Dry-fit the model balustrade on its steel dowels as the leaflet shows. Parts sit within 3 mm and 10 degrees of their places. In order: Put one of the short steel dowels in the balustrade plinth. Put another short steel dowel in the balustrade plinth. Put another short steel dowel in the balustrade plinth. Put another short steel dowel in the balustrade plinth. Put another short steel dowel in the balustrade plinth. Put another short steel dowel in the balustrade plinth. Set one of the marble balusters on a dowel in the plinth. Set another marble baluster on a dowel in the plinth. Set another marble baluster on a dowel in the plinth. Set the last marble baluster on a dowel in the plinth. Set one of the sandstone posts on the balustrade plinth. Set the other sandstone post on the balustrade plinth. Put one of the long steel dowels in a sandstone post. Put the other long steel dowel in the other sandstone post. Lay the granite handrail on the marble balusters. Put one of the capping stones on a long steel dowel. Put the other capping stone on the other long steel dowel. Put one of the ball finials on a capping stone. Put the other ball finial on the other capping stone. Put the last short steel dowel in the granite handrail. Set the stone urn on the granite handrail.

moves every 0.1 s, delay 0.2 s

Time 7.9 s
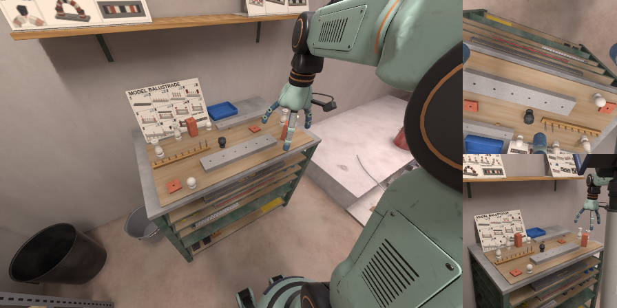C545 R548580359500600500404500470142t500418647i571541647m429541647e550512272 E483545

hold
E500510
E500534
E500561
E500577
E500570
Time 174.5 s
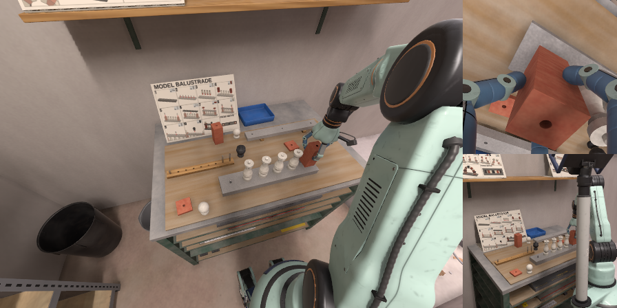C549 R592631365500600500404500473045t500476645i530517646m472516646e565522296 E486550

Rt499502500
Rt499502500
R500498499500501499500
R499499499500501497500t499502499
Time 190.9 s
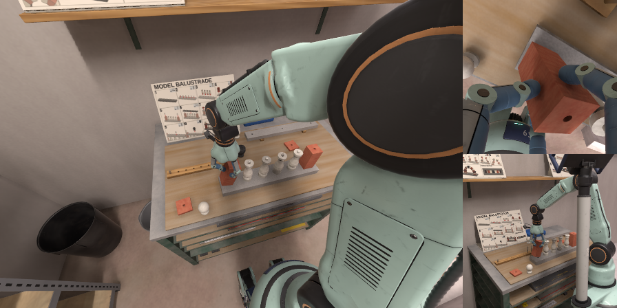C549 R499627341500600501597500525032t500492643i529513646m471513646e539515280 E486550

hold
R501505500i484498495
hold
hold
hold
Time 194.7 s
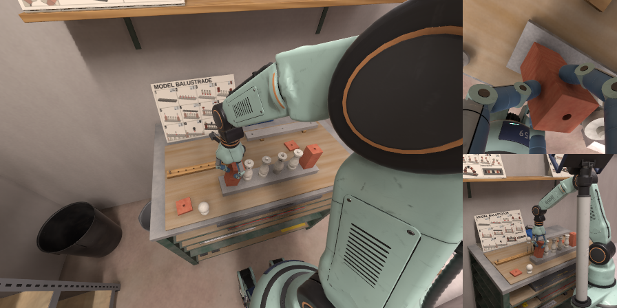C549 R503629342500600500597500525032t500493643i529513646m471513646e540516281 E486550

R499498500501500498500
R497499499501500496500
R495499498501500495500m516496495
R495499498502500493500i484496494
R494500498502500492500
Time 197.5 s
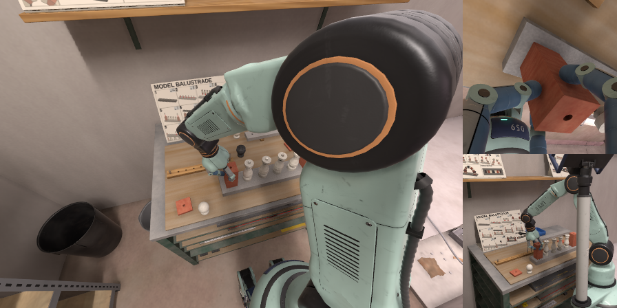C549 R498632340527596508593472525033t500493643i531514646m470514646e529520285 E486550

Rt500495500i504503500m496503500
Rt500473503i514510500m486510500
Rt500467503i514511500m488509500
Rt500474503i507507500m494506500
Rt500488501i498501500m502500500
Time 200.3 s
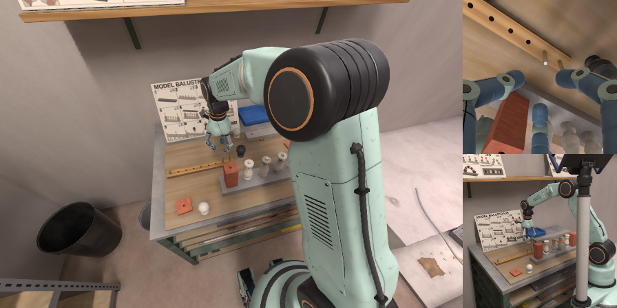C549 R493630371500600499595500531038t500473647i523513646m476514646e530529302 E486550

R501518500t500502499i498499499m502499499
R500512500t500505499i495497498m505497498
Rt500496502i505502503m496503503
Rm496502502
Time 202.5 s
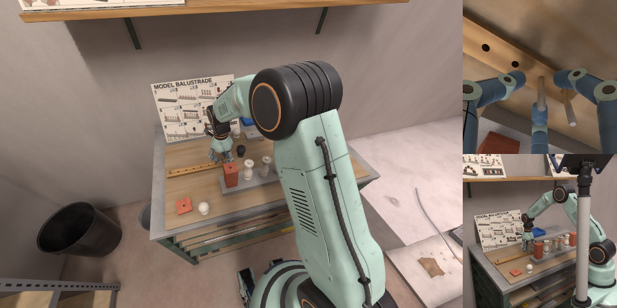C549 R494650371500600500595500531034t500475647i522512647m478512646e527536309 E486550

Rt500505500i495497499m504498500
Rt500505500i495497500m504498500
Rt500505500i495497500m504498500
Rt500505500i495498500m504498500
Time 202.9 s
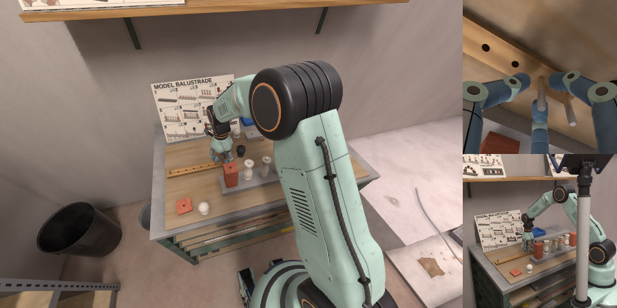C549 R494650371500600500595500531023t500481647i516509647m482510646e527536309 E486550

Rt500505500i495497500m504498500
Rt500505500i495497500m504498500
Rt500505500i495497500m504497500
Rt500505500m504497500
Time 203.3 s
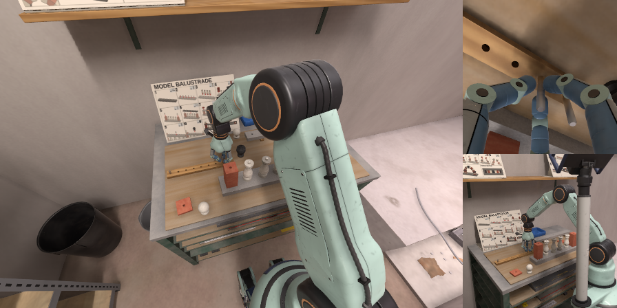C549 R494650371500600500595500531009t500488647i510506647m487508647e527536309 E486550

Rt500500499i499500499m504497500
Rt500503498i494497497m504498498
Rt500507496i490494494m507496495
hold
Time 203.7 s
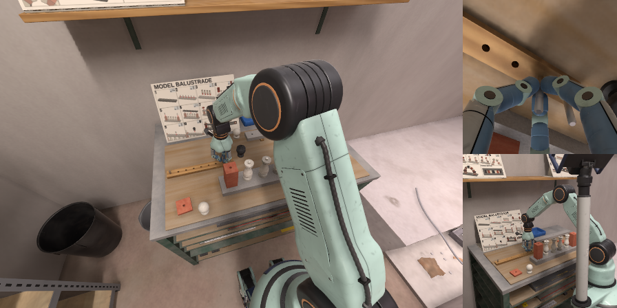C549 R494650371500600500595500531005t500490647i509505648m490506648e527536309 E486550

Rt500506497i491495495
hold
Rm507496496
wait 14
R500497500
R500494500
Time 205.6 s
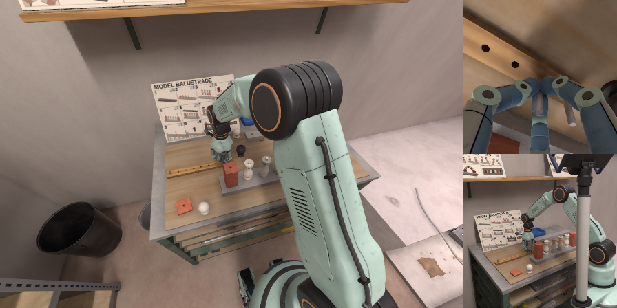C549 R494650371500600500595500531004t500491646i508504647m490506646e527536309 E486550

R500491500
R500489499
R500486499
R500483499
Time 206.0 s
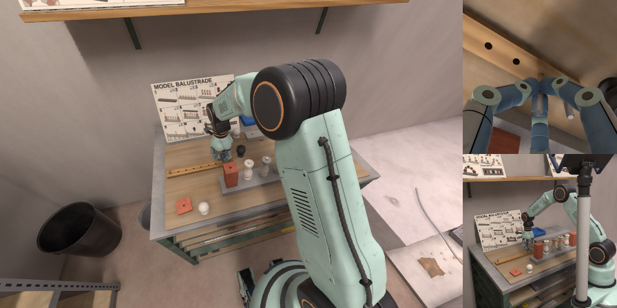C549 R494646371500600500595500531003t500491646i507504647m490506646e527535307 E486550

R500477498
R500472497
R500466497
R500462498
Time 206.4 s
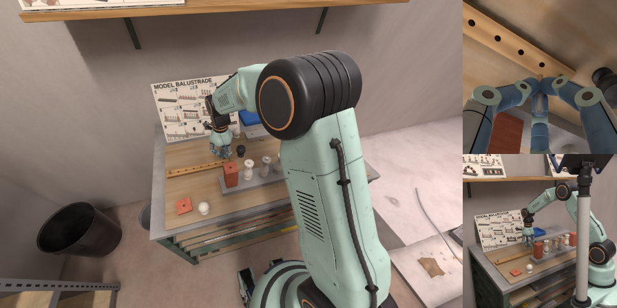C549 R494637370500600500595500531003t500491646i507504647m490506646e529531303 E486550

R500462499
R500462497
R501463492500499500500
R504466486500498500500
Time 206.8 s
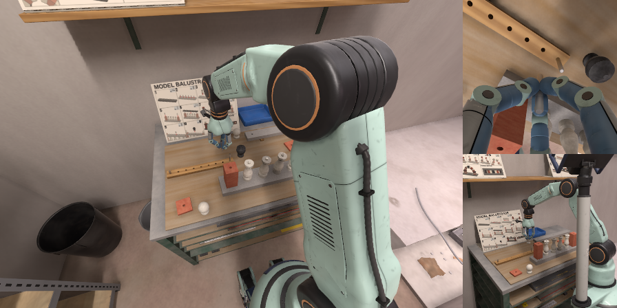C549 R494622369500600500595500531003t500491646i507504647m490506646e531527299 E486550

R510474474500496499500
R514485464499493499500
R514492460499492500500
R513497460499493500500t500506497i490494494m509495495
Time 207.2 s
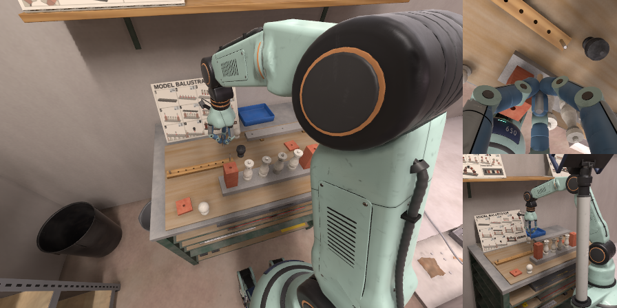C549 R497609361500600501594500535003t500491646i507504647m490506646e536520290 E486550

R511501466500494500500t500507496i489494493m510495494
R509504473499495500500t500508496m511495494
R506508483499497500500t500506497i490495494m509496495
R503512492t500505498i492496496m507496496
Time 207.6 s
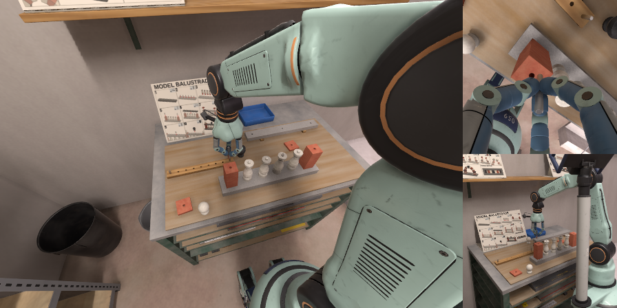C549 R502609344500600501589500545003t500491646i507504647m490506646e543513274 E486550

R501511497500499499500
R500508499
R500505500
hold
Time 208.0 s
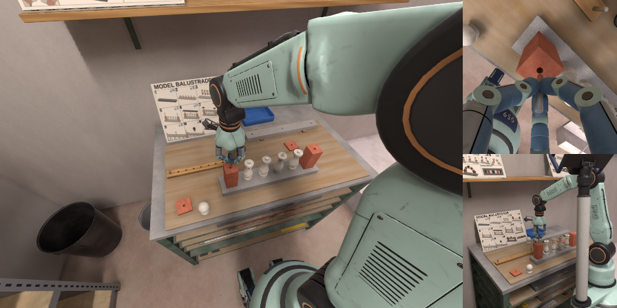C549 R503613341501600500588499547003t500491647i507504647m490506646e544513274 E486550

hold
hold
R500501500499500501500
R500502501
R500503502499500501500
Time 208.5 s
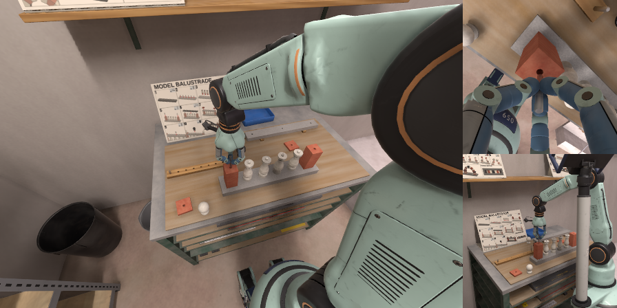C549 R503614341501600500588499547003t500491647i507504647m490506646e543513274 E486550

R500504501499500502500
R500505500
R500505500
R500504500
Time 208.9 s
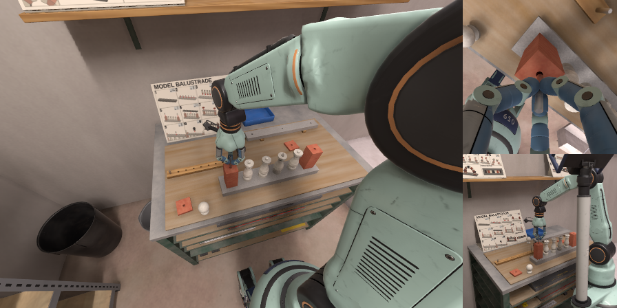C549 R503615342498600499588502547003t500491647i507504647m490506646e543513276 E486550

R500504500
R500505500
R501506500
R501505501
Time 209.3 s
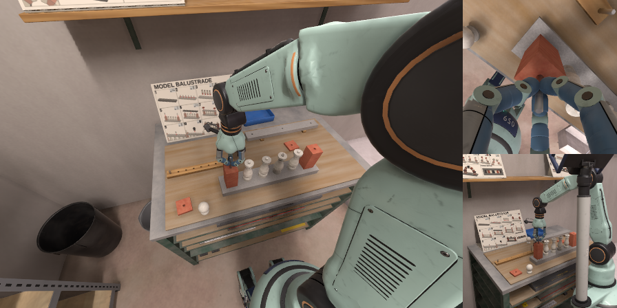C549 R503617342498600499588502547003t500491647i507504647m490506646e543513276 E486550

R500504501
R500503500
hold
hold
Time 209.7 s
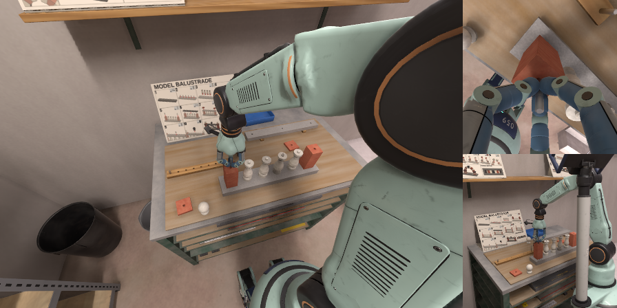C549 R503619342498600499588502547003t500491647i507504647m490506646e542514277 E486550

hold
Rt500503499i496498498m504498498
Rt500501500i499500500m501500500
Rt500498500i502501500m498501500
Rt500496500i504502500m496502500
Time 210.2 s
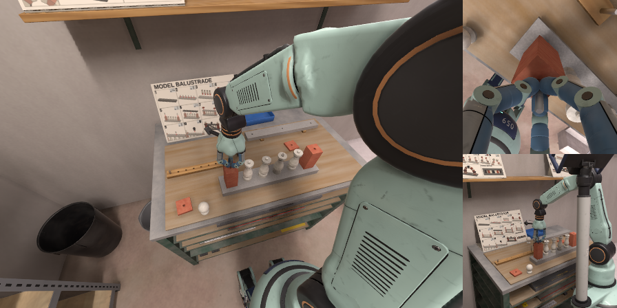C549 R503620342498600499588502547004t500491647i507504647m490506646e542514277 E486550

Rt500489499i511506499m491505499
Rt500485500i514508499m488507500
Rt500489500i511507500m492504501
Ri506504500m496502501
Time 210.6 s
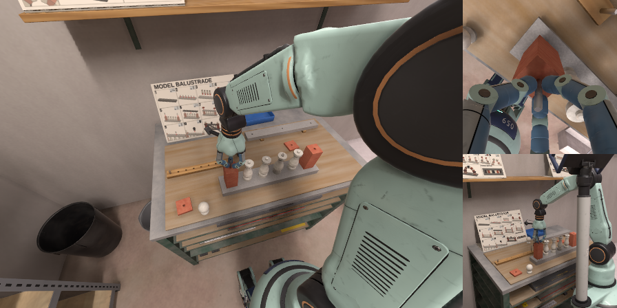C549 R503620342498600499588502547018t500483647i514508647m484509646e542514277 E486550

hold
hold
hold
hold
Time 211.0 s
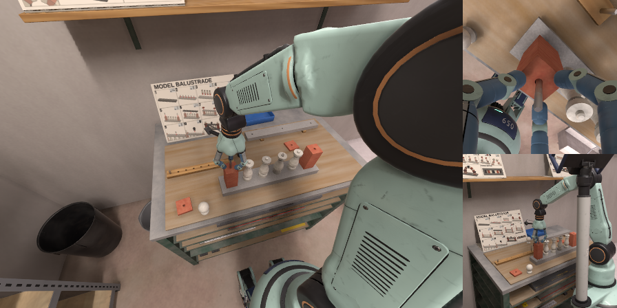C549 R503620342498600499588502547035t500475647i522513647m478513647e542514277 E486550

R500496500
R500491500
R500484499500500499500
R499479499
R499475502501500499500
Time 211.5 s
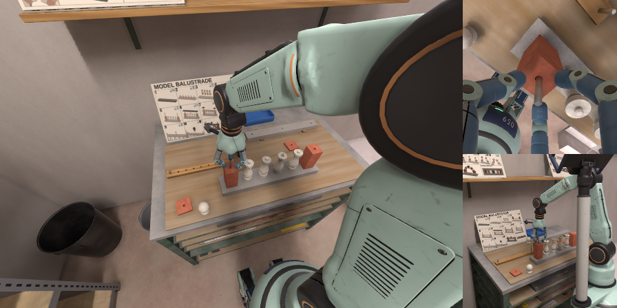C549 R503616342499600499588502547035t500475647i522513647m478513647e543513276 E486550

R499477507501499499500
R499487522501496499500
R499498537500493499500
R499505547500491500500
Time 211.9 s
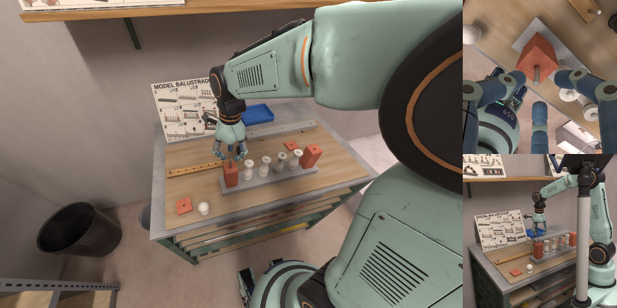C549 R503607344500600500588500548035t500475647i522513647m478513647e544512274 E486550

R499509548500491500500
R499519541501493500500
R498529533501495500500
R499537523
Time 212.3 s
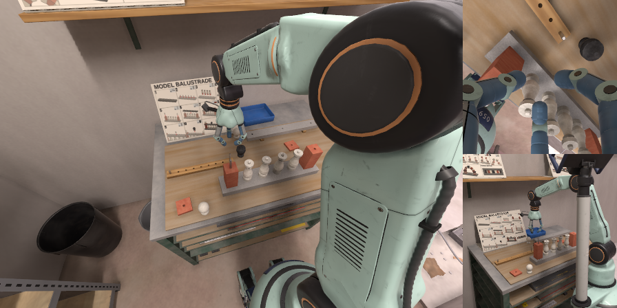C549 R503611365500600499581500559035t500475647i522513647m478513647e537521291 E486550

R500542515
R500538508
R500532504
R500527501
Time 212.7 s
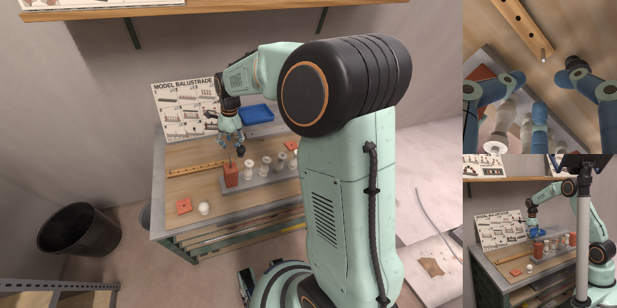C549 R503626373500600499579500561035t500475647i522513647m478513647e534526300 E486550

R501523500
R500516500
R500510500
hold
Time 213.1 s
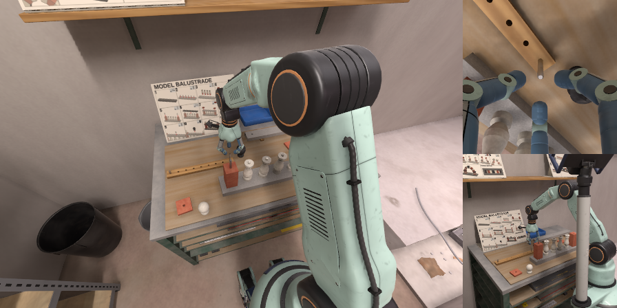C549 R503638373500600500579500561035t500475647i522513647m478513647e532531305 E486550

R500501500
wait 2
R500503500
R499507500
R499512501
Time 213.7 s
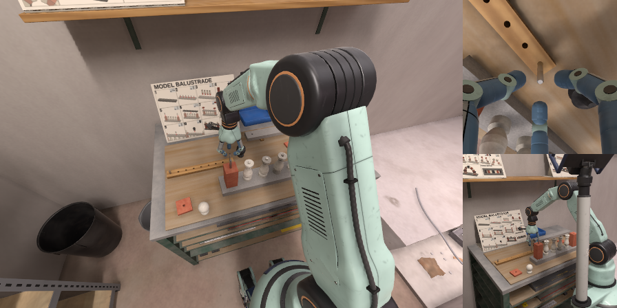C549 R503639373500600500579500561035t500475647i522513647m478513647e532531305 E486550

R500515501
R500517500
R500516499
R500513499
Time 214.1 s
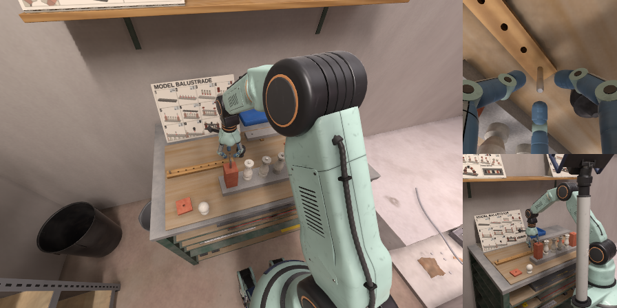C549 R502644374500600500579500561035t500475647i522513647m478513647e531534308 E486550

R500509500
hold
R500502500
hold
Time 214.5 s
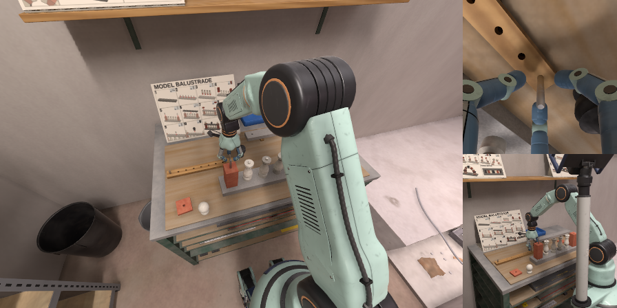C549 R502649373500600500579500561035t500475647i522513647m478513647e531535309 E486550

R500500500
Rt500506500i495497500m505497500
hold
Rt500506500m505497500
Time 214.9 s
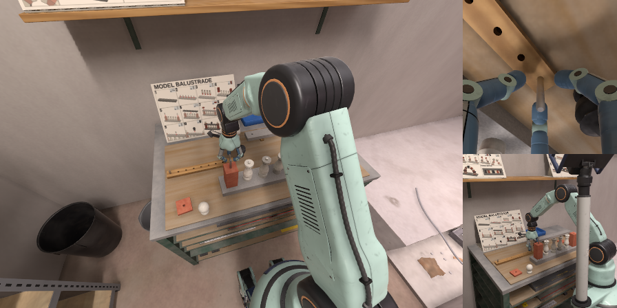C549 R502650374500600500579500561034t500475647i522513647m478512647e530535309 E486550

Rt500506500i495497500m505497500
Rt500505500i495497500m505497500
Rt500506500i495497500m505497500
Rt500506500i495497500m506497500
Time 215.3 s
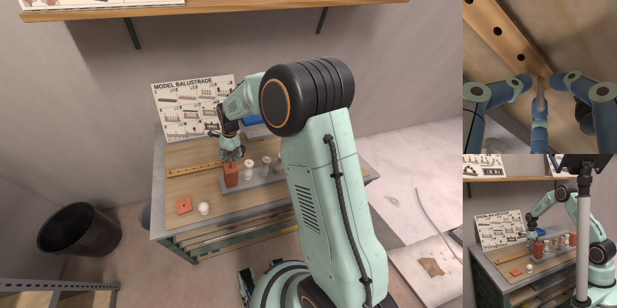C549 R502650374500600500579500561018t500484647i515509647m485508647e530535309 E486550

Rt500506500i495497500m506497500
Rt500506500i495497500m506497500
Rt500506499i495497499m506497499
Rt500503499i496498498m504497498
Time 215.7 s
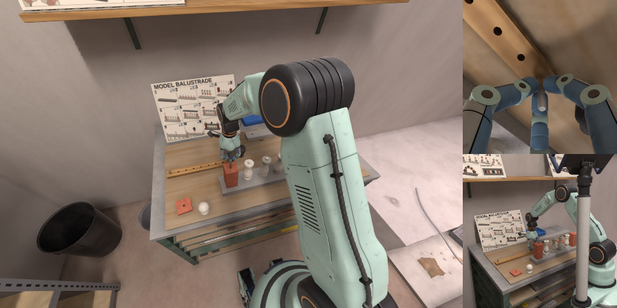C549 R502650374500600500579500561006t500490647i511506647m490506648e530535309 E486550

Rt500505496i492496495m508495494
Rt500508494i488493492m512493491
Rm512493492
Rt500508496i490494494
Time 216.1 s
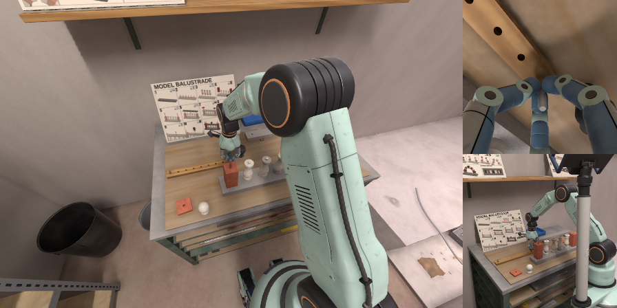C549 R502650374500600500579500561004t500492647i509505647m491505647e530535309 E486550

Rm511494494
hold
hold
hold
hold
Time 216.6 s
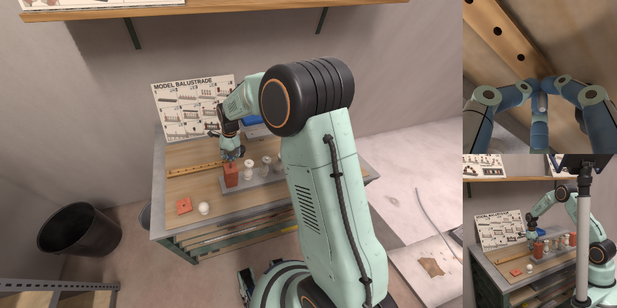C549 R502650374500600500579500561003t500492646i509505646m492505647e530535309 E486550

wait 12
R500497500
R500494500
R500491500
R500489501
R501486501
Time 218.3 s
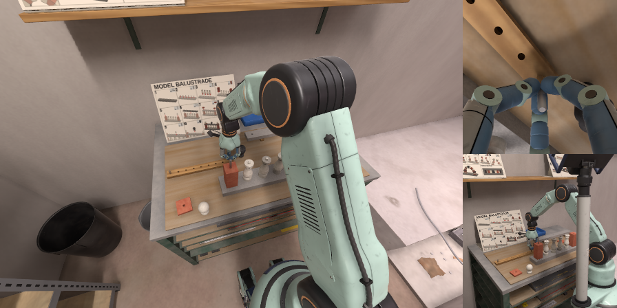C549 R502648374500600500579500561003t500492646i509505646m492505647e531534309 E486550

R502482500
R502475500
R503469500i489495494
R505465500
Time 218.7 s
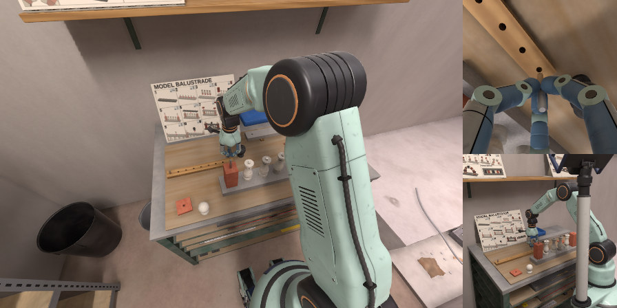C549 R503642374500600500579500561003t500492646i509505646m492505647e532532307 E486550

R508463499
R516464500
R525469500
R536477501
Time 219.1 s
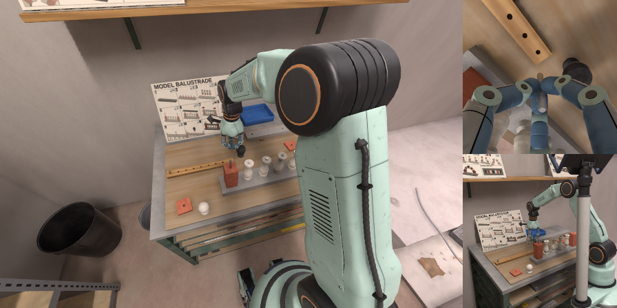C549 R506626373500600500579500561003t500492646i509505646m491505647e536526299 E486550

R543485501
R548489500
R550490498
R549490498
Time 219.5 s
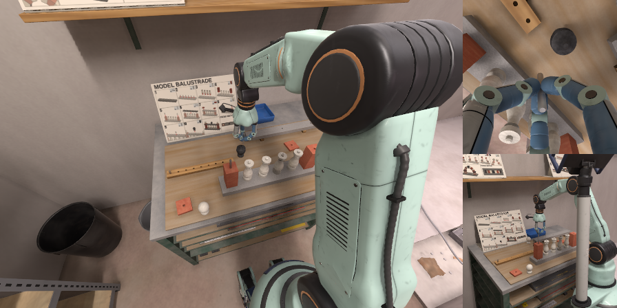C549 R519617374500600500579500561003t500492646i509505646m491505647e542522296 E486550

R548491498
R549491499
R549491500
R549492499
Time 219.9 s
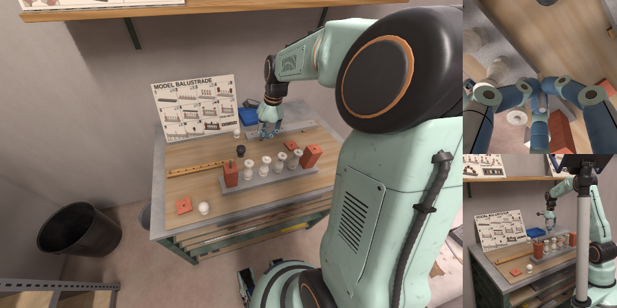C549 R541613373500600500579500561003t500492646i509505646m491505647e549519292 E486550

R549493497
R550495493
R548498490
R546500489
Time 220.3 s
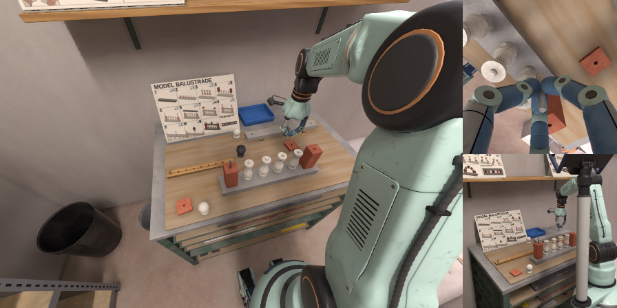C549 R565609372499600500579500561003t500492646i509505646m491505647e556518290 E486550

R541501489
R535503490
R527506492
R516511495
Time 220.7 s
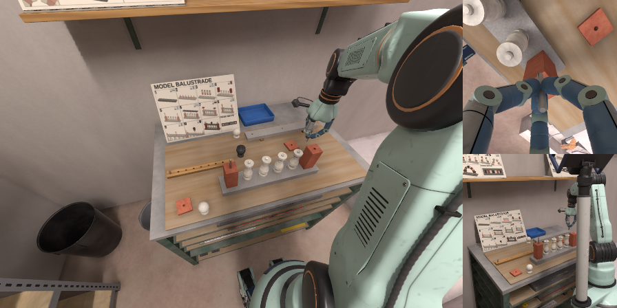C549 R584609367500600500579500561003t500492646i509505646m491505647e561518289 E486550

R507513498
R502511500
R500508500
Rm512495493
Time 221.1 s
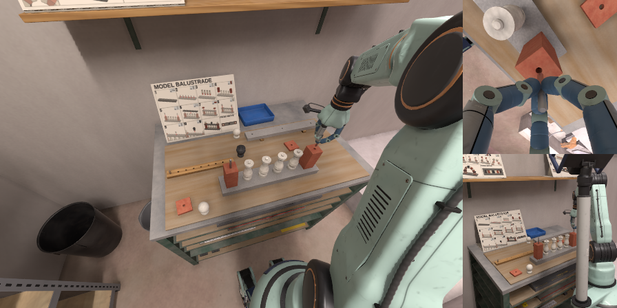C549 R590614365500600500579500561003t500492646i509505646m491505647e563518290 E486550

hold
hold
hold
R499500499501500499500
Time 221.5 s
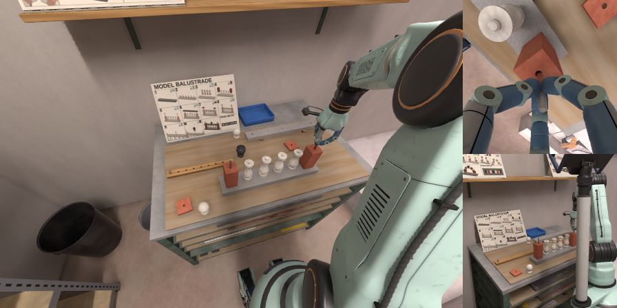C549 R590615365500600500579500561003t500492646i509505647m492505647e563519290 E486550

R499500498502500498500
R499500498
R499501499501500499500
R499502500
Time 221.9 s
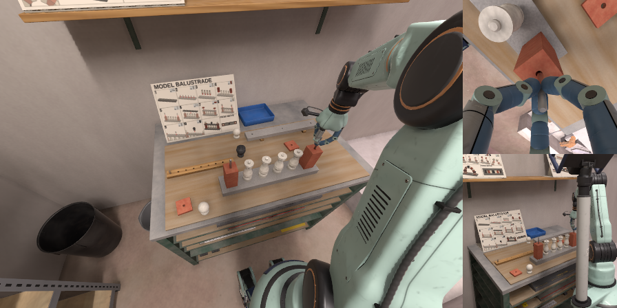C549 R590615365502600501579498561003t500492646i509505647m492505647e562518289 E486550

R499504500
R500505499
R501506499
R501506500
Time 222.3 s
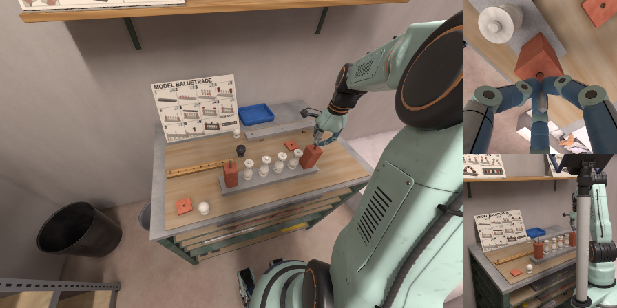C549 R590617365503600502579496561003t500492646i509505647m492505647e562518289 E486550

R500505501
R499504501
hold
hold
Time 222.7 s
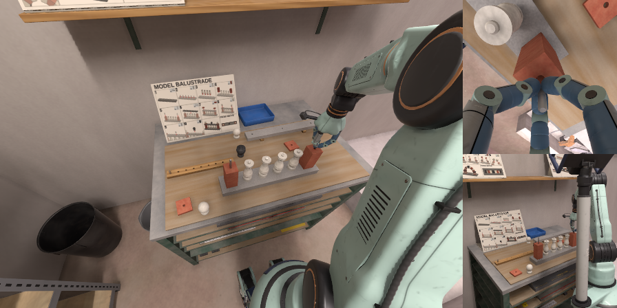C549 R590619365502600502579497561003t500492646i509505647m492505647e562518289 E486550

hold
Rt500504498i494497497m506497497
Rt500501500i499500500m501500500
Rt500498500i502501500m498501500
Rt500496500i503502500m497502500
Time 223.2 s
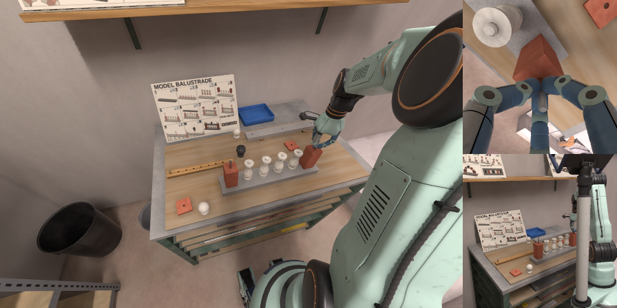C549 R590619365503600502579497561004t500492647i510505647m491505647e562518290 E486550

Rt500489499i509505499m491505499
Rt500484500i513507499m487507499
Rt500488500i509505500m490506500
hold
